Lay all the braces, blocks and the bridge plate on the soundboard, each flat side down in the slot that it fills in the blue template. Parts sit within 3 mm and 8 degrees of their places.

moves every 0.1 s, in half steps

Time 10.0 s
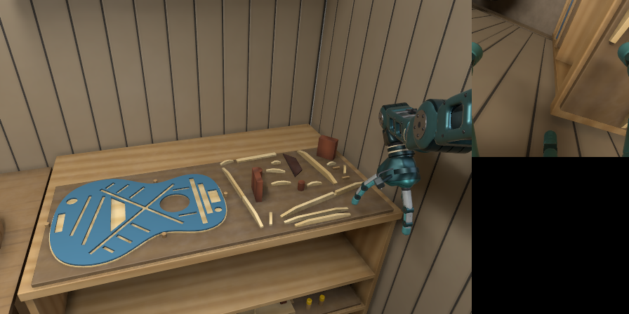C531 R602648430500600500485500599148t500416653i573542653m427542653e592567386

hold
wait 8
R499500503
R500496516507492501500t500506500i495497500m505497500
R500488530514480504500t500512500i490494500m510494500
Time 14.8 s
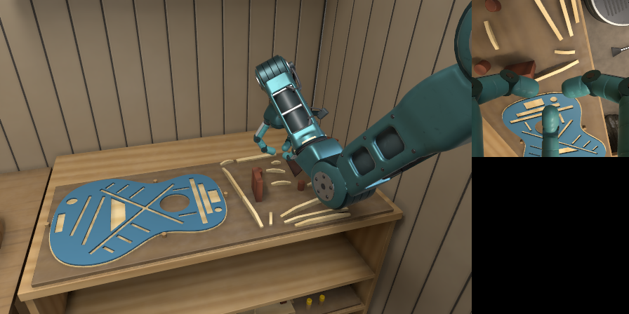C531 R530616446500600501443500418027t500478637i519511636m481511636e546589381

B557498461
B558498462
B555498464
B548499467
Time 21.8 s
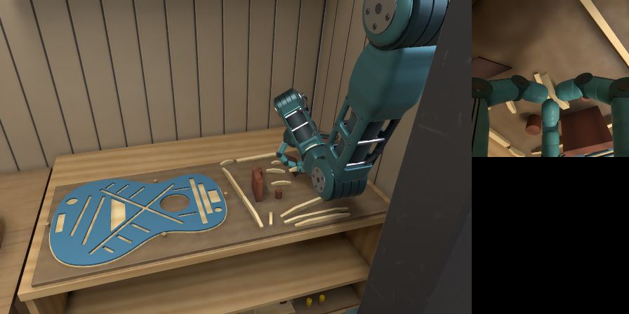C531 R544643469500600501429501429009t500488635i513507636m490506635e552600395

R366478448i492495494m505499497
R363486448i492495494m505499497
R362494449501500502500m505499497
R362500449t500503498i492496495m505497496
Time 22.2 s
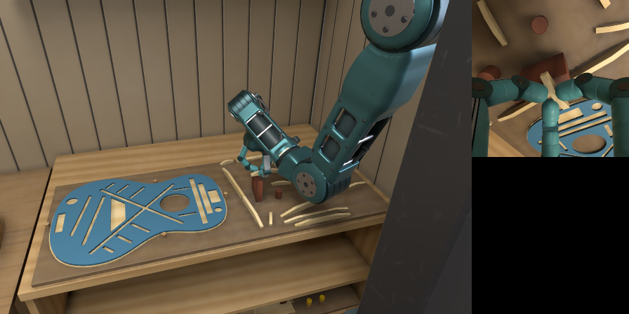C531 R514641458500600503429502429009t500488635i513507636m490506635e543599394

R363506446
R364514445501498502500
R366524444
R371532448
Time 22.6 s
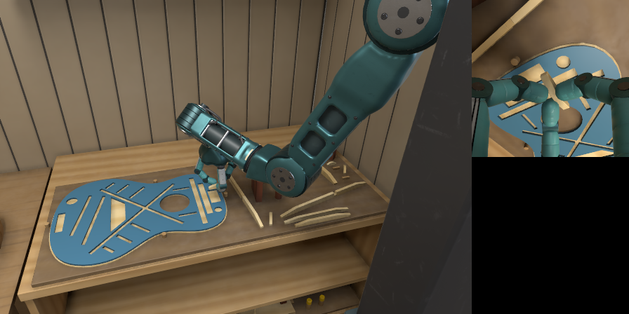C531 R485645446500600504430503429009t500488635i513507636m490506635e529595394

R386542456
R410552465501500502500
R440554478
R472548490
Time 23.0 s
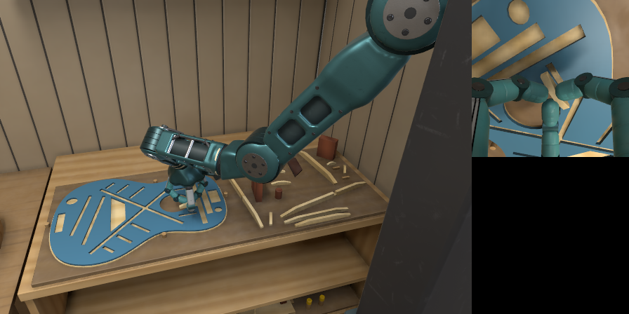C531 R467656440500600505430503429009t500488635i513508636m490506635e514587395

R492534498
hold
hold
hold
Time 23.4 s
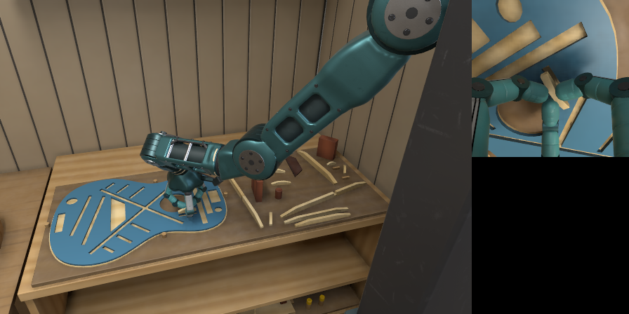C531 R467659440499600505430503429009t500488635i513508636m490506635e512586396

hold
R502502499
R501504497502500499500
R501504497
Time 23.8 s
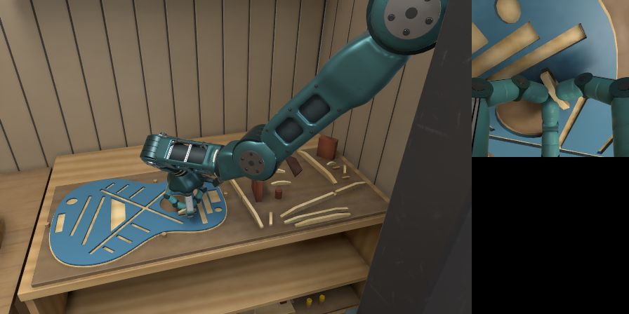C531 R467659439500600505430504429009t500488635i513508636m490506635e513586396

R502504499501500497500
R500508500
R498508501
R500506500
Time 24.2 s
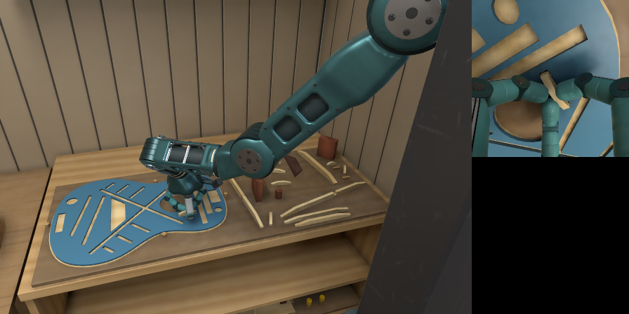C531 R467661439501600505430504429009t500488635i513508636m490506635e511585396

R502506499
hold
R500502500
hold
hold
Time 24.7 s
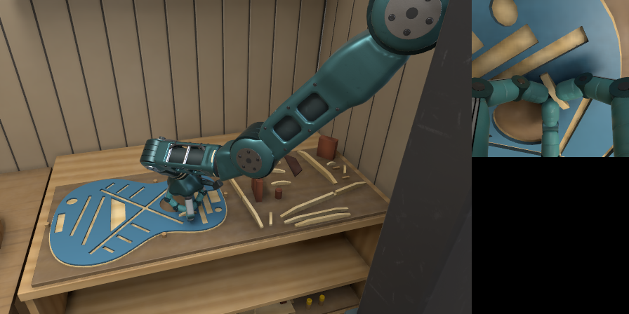C531 R467662439501600505430504429009t500488635i513508637m490506635e511585396

Rt500502498
Rt500499499i496497497m501499498
Rt500494501i502501499m496503500
Rt500490502i506503500m492505501
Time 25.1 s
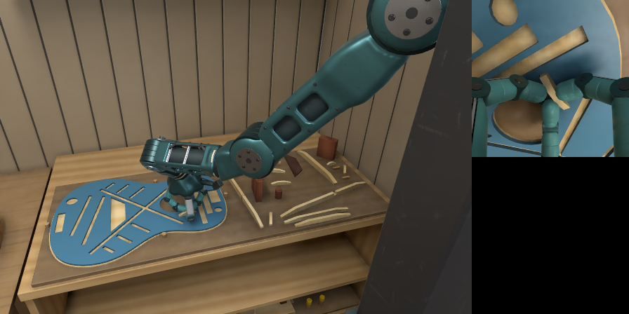C531 R467662439501600505430504429013t500485635i514508636m488507635e511585396

Rt500490502i507504500m491505501
Rt500495501i505503501
hold
Rm499500501
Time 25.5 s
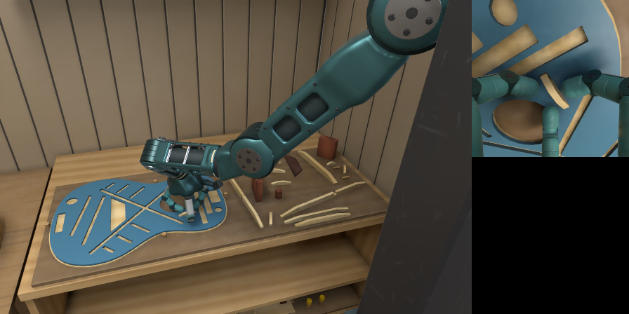C531 R467662439501600505430504429028t500478637i519511636m480511636e511585396

R500496500
R499484498500498500500
R501474502501502502500
R513476523498526508500
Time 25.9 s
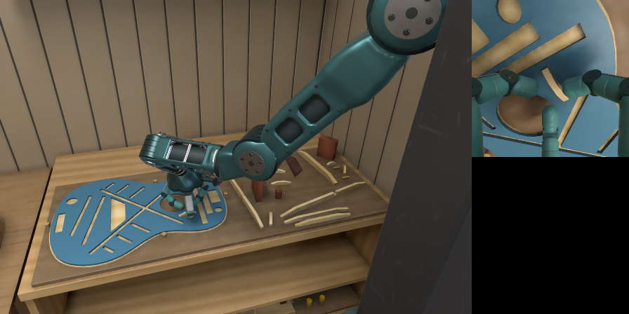C531 R467658440499600506428504431028t500478637i519511637m480511637e512586395

R528482546493554516500
R535486563491576521500
R541490569493588524500
R541490566495592524500
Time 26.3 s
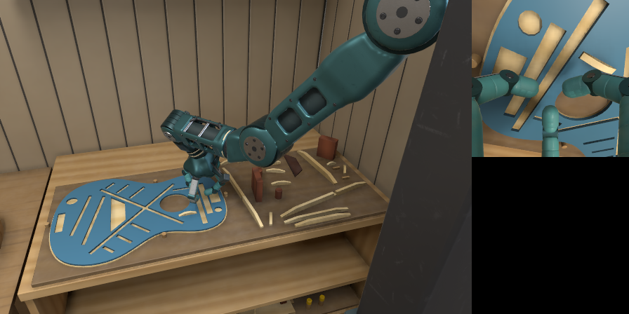C531 R474655451487599504404489474028t500478637i519511637m480511637e516585405

R540488560494594522500
R540488556494596522500
R540488556495596519500
R541488553494594517500
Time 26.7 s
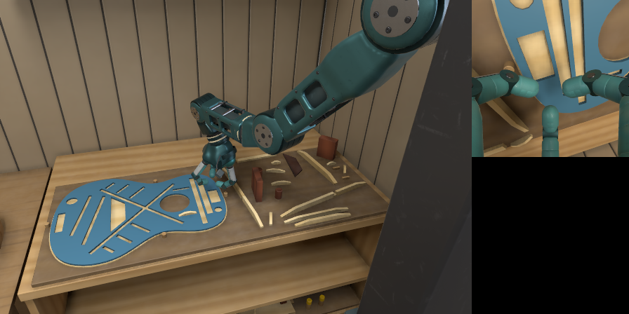C531 R483652466477596515419473551028t500478637i519511637m480511637e523583415

R543488552491594517500
R547490547487596514500
R548488545485594515500
R548486542483594514500
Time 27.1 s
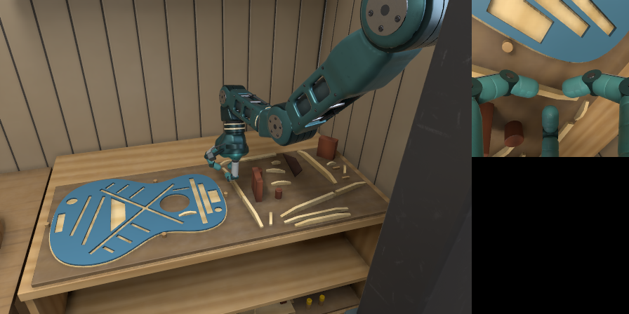C531 R493650476480595522476474593028t500478637i519511637m480511637e531582422

R552484540481594511500
R554482536478594510500
R559482532475592509500
R566484528471592509500
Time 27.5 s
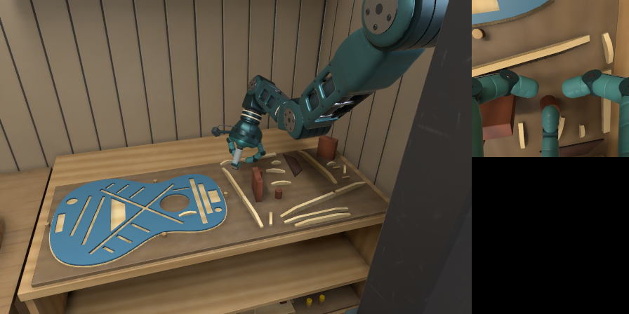C531 R506646483487598516545491589028t500478637i519511637m480511637e540582427

R574486523470590508500
R590494510470584503500
R604504493471570498500
R602522469481532490500
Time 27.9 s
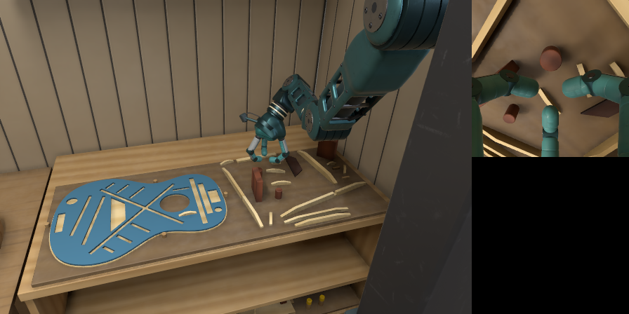C531 R526646484491600501586507550028t500478637i519511637m481511637e552584427

R586540450494494485500
R559540454501480486500
R533530468501482490500
R513516486501490493500
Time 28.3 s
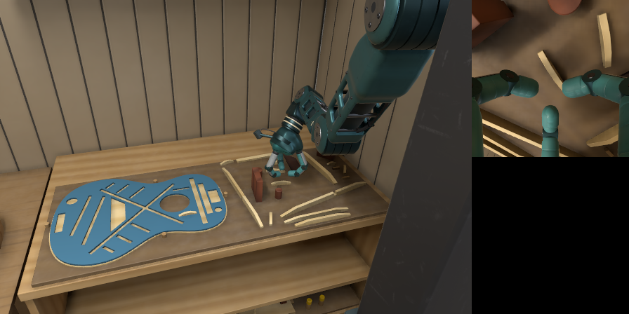C531 R538653475499600500580501560028t500478637i519511637m481511637e556589420

hold
hold
hold
R496506500
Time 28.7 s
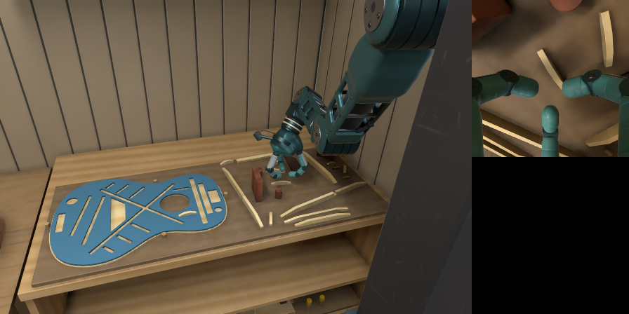C531 R538653475500600500580500560028t500478637i519511637m481511637e556589420

R492514502
R491522505
R494526506
R497528502
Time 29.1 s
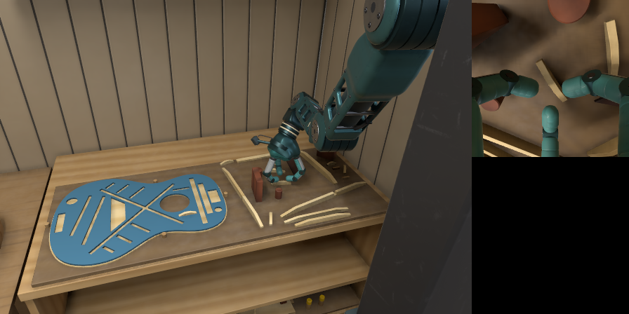C531 R536659476501600500580500560028t500478637i519511637m481511637e555588422

R500526500
R502520499
R500512500
R498506501
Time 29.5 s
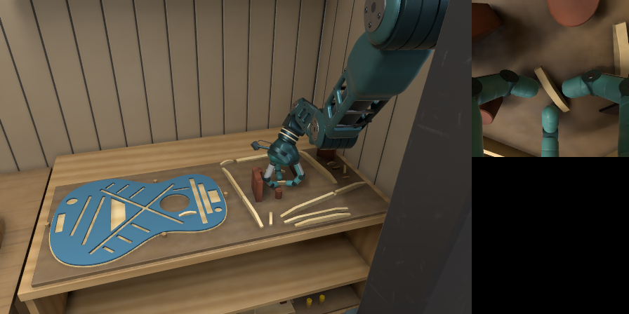C531 R536662476500600500580500560028t500478637i519511637m481511637e555587423

hold
hold
R502500499
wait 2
Rt500506500i496497500m505497500
hold
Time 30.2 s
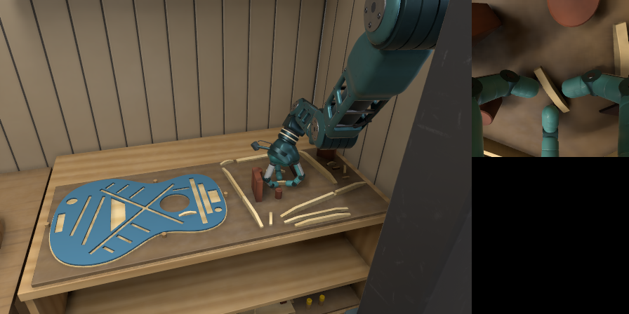C531 R537663476500600500580500560026t500479637i519511637m481511637e555587423

Ri495497500m505497500
Rt500504500i495497500m505497500
Rt500504500i495497500m505497500
Rt500504500i495497500m505497500
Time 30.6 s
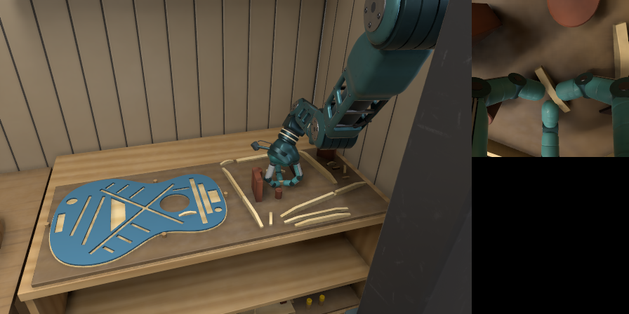C531 R536663476500600500580500560013t500486637i513508637m488507637e555587423

Rt500500499i499499499m501499499
Rt500501498i496498497m503498497
Rt500503496i493496494m506497494
Rt500504497i492495494m507496495
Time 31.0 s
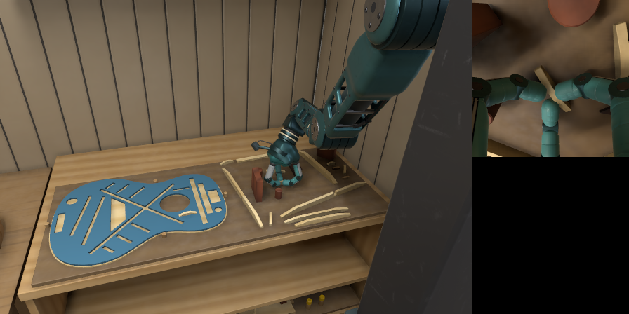C531 R536663476500600500580500560010t500487636i513507637m489506636e555587423

hold
hold
R500496500
R500488500t500502499m505497496
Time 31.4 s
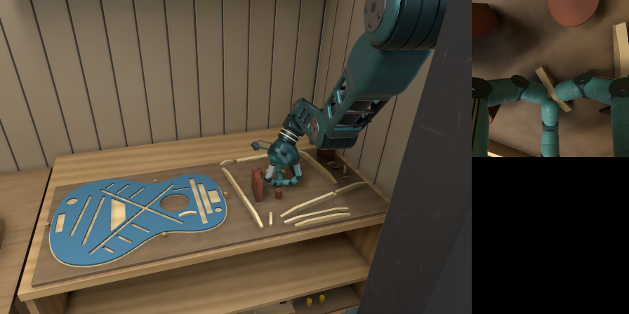C531 R536662476500600500580500560009t500488635i513507637m490506636e555587423

R500478500
R500466500
R499470498m505498496
R499486498i492495494m505498496
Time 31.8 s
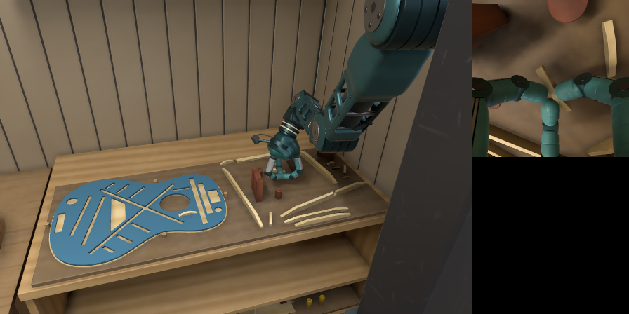C531 R536656476500600500580500560009t500488635i513507637m490506636e555588421

Rm505498496
Rm505498496
Rm505498496
R494488501499502503500m505498496
R483466503496504505500i491495493m505498496
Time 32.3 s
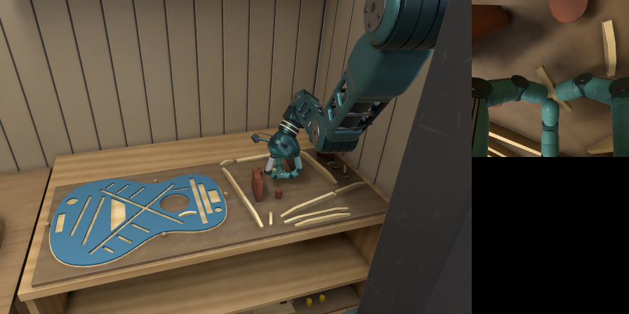C531 R536655476500600500580500560009t500488635i513508637m490506636e555588421

R463444502492510507500m505498496
R436424501490516510500t500501500m506498496
R409422493484518509500m506499497
R389436477482518505500m506499497
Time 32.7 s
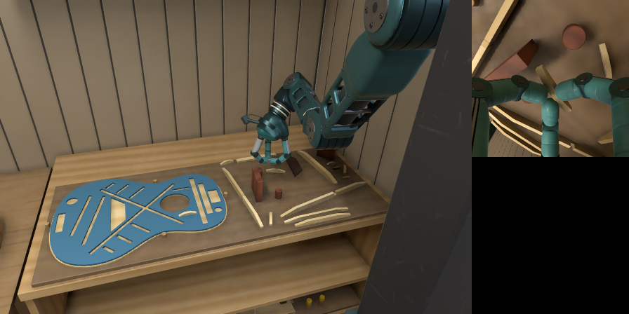C531 R523640475493599492586510551009t500488635i513508637m490506636e551586424

R375460460483518498500m506499497
R371482446483516494500m506499497
R373498436486516492500m506499497
R377514426488518491500m506499497
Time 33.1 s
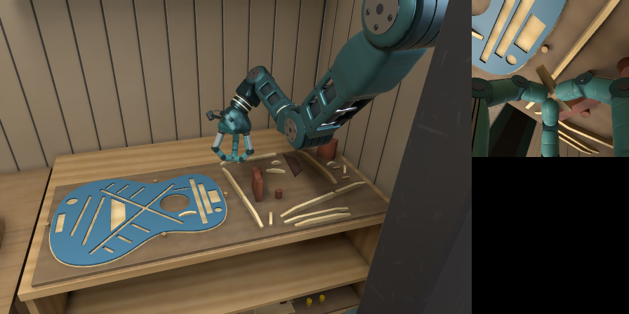C531 R495635464496598481592511538009t500488635i513508637m490506636e539586421

R379524423492520490500m506499497
R383530421497522490500m506499496
R387534421500524491500m506499496
R391540419503524494500i491494492m505499496
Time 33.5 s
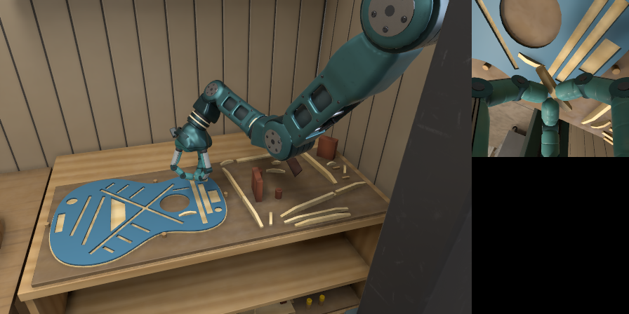C531 R469641447501597477597505522009t500488636i513508637m490506636e527587413

R393542418508524498500m505500497
R394544417514524501500m505500497
R402544422518522504500m505500497
R414546427520518507500m505500497
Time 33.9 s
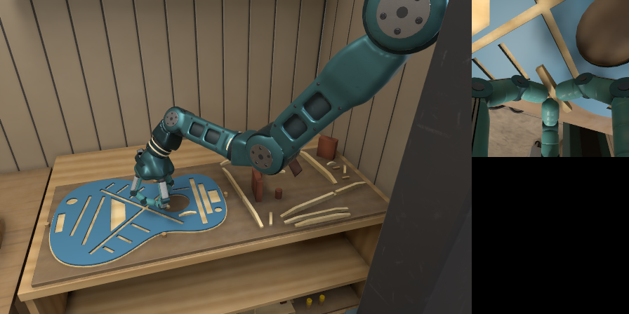C531 R446650429499599485600502506009t500488636i513508636m490506636e518588401

R437542448518514508500m505500497
R467536473512508505500m505500497
R489524492506502503500m505500497
R500512500m505500497
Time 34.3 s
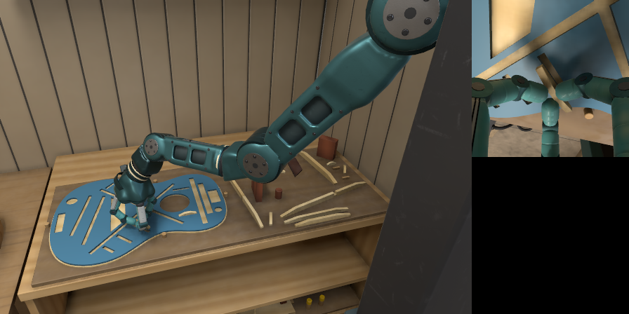C531 R436657422495600494600505500009t500488636i513508636m490506636e515587396

Rm505500497
Ri490494492m505500497
Rm505500497
R498500501498500501500m505500497
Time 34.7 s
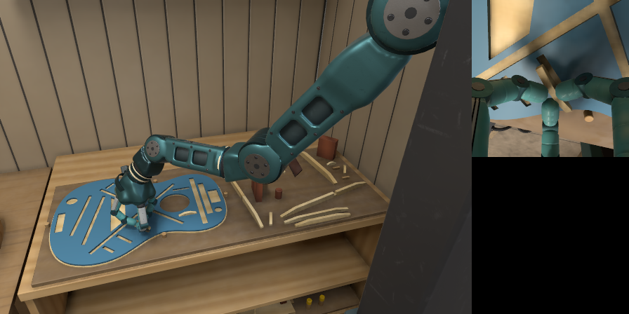C531 R437658422494600495600506500009t500488636i513508636m490506636e515588395

R496502505497500504500m505501497
R496504509m505501497
R498506505m505501497
R499508503498500501500m505501498
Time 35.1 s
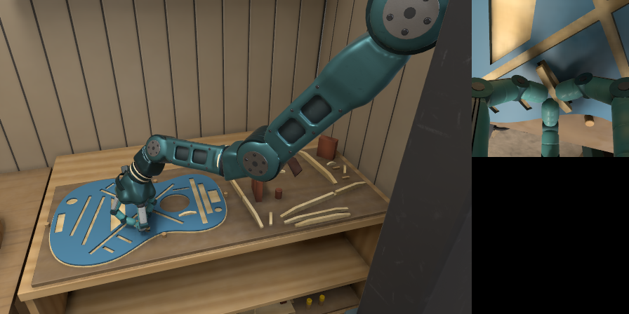C531 R436659423493600493600507500009t500488635i513508636m490506636e515587397

R498510501m505501498
R500510500m505501498
R501508502m506501498
R501506502m506501498
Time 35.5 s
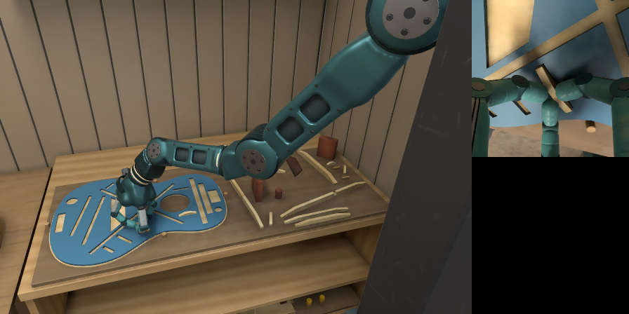C531 R436661423492599493600508500009t500488636i513508636m490506636e514586397

R500502500m506501497
Rm505501497
Rm505501497
Rm505501497
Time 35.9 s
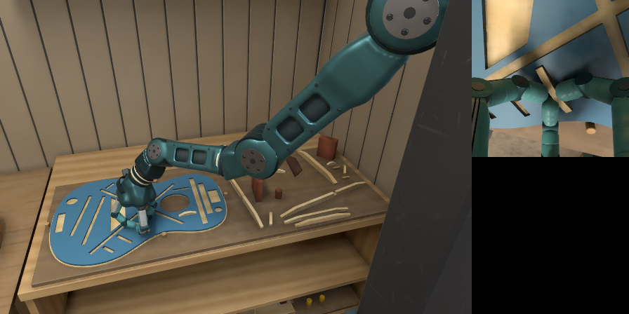C531 R436661423492599493600508500009t500488636i513508636m490506636e514586397

Rt500501500i495497496m503501499
Rt500500501i499500500m500500501
Rt500499500i501500500m499500500
Rt500498500i502501500m498501500
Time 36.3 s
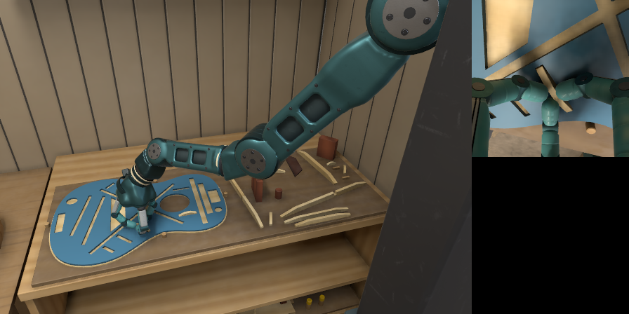C531 R436661423492599493600508500010t500488636i514508637m490506636e514586397

Rt500497500i502501500m498501500
Rt500496500i503502500m496503500
Rt500490500i507504500m491505500
Rt500488501i509505500m489507500
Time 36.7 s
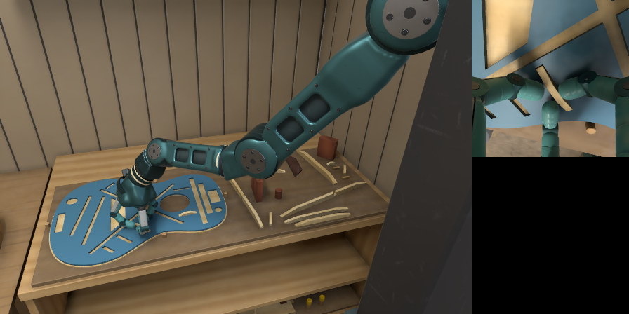C531 R436661423492599493600508500020t500482636i517510637m485509636e514586397

hold
Rt500495500
Ri501501500
hold
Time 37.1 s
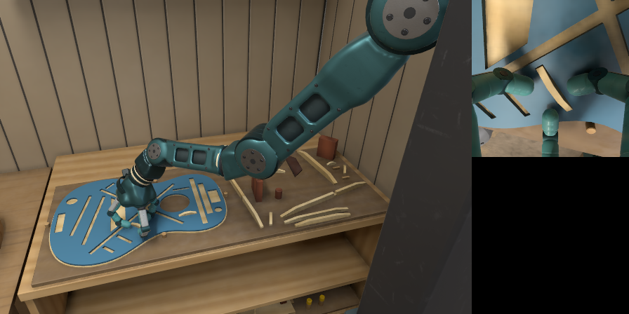C531 R436661423492599493600508500038t500472636i524514637m477514636e514586397

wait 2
R501494502
R504482503
R516470516
R534462541502502499500
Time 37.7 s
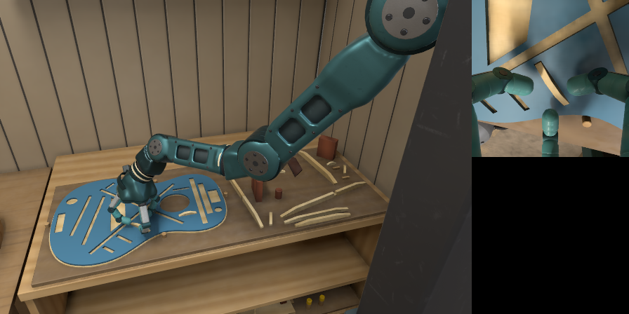C531 R437658425492599493600508500038t500472636i524514637m476514636e516588397

R554454564502504499500
R569448583501504497500
R577444594503506496500
R581446597503506496500
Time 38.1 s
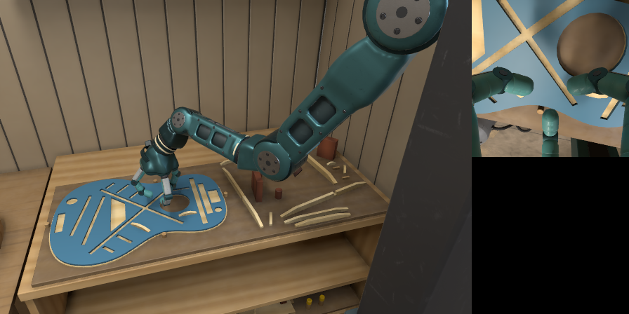C531 R451647442493600495600507496038t500472636i524514637m476514636e524590402

R582450599503506496500
R582450599500506496500
R582450599500504496500
R583450600503504496500
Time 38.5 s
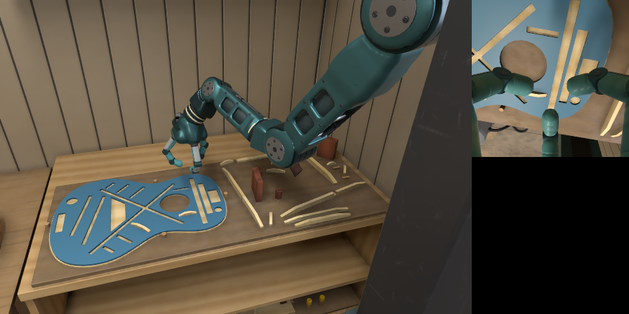C531 R470636463495600496600505492038t500472636i524514637m476514636e530588412

R583452600503506496500
R583452600503506496500
R583452600503506496500
R582454599503506496500
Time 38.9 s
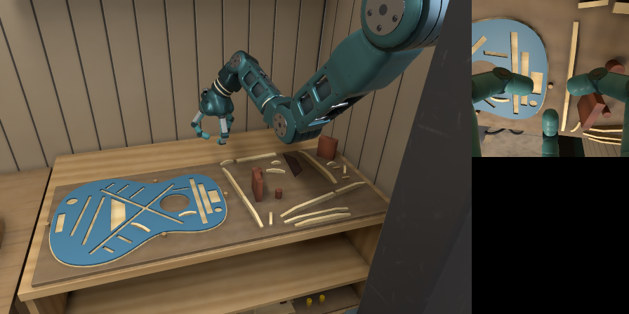C531 R488625485496600498599503488038t500472636i524514637m476514636e535581425

R582456599502506495500
R582458599503506496500
R576462593503506496500
R567470580
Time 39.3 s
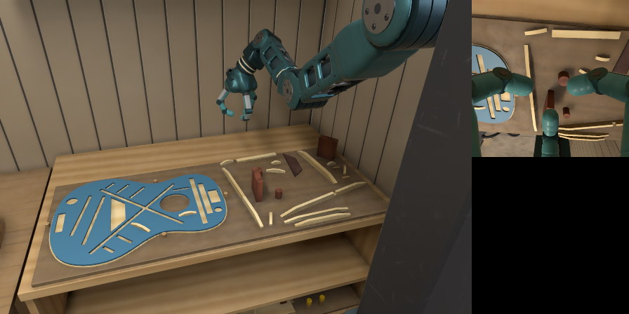C531 R506616506499600499599501483038t500472636i524514637m476514636e541568440

R552480560502504499500
R534492541502504499500
R517498523
hold
